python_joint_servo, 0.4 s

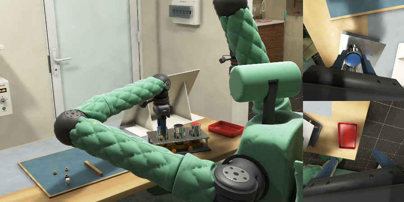R joints 163 -15 119 127 27 60 -79, 399 -559 213, 0 0 -100, 9 -100 0, 110. L joints 104 13 -85 109 105 -93 144, 575 -169 103, 0 -1 -100, 74 -68 0, 46. Torso joints 456. Camera -335 1214 737, 55 -79 -29, -83 -56 -3
right.servo_j([2.839, -0.266, 2.074, 2.225, 0.471, 1.042, -1.383])
right.gripper.move(0.110)
left.servo_j([1.819, 0.235, -1.486, 1.901, 1.841, -1.619, 2.512])
left.gripper.move(0.046)
torso.move(0.456)

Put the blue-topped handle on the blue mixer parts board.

right.servo_j([2.841, -0.268, 2.073, 2.227, 0.470, 1.042, -1.384])
left.servo_j([1.822, 0.235, -1.482, 1.901, 1.846, -1.623, 2.514])
left.gripper.move(0.036)
